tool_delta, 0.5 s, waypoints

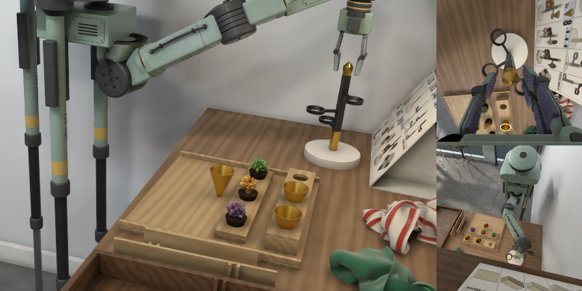R 383 344 1448, 0 100 0, 93 0 -36, 46. Base. Camera 619, 3 39 92, 100 -9 0

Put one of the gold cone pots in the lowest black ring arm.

R397472491496495477515 B500500500
